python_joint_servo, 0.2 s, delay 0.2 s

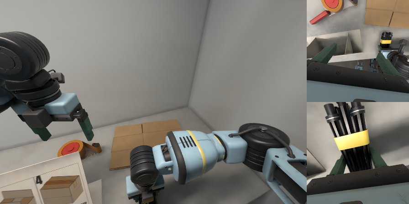R joints 100 10 -97 110 75 -85 87, 349 25 851, 0 0 -100, 24 -97 0, 61. L joints 112 49 -60 119 104 -115 73, 401 233 1108, 0 0 -100, 0 -100 0, 110. Torso joints 436. Base. Head 0 34. Camera 186 0 1365, 83 0 -56, 0 -100 0
right.servo_j([1.753, 0.174, -1.701, 1.911, 1.304, -1.491, 1.518])
right.gripper.move(0.061)
left.servo_j([1.948, 0.860, -1.047, 2.083, 1.811, -2.010, 1.272])
left.gripper.move(0.110)
torso.move(0.436)
base.move(0.000, 0.000, 0.000)
head.move(-0.001, 0.599)

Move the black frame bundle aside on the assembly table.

right.servo_j([1.735, 0.037, -1.728, 1.824, 1.291, -1.473, 1.458])
right.gripper.move(0.051)
left.servo_j([1.949, 0.859, -1.046, 2.083, 1.812, -2.011, 1.274])
head.move(-0.002, 0.600)
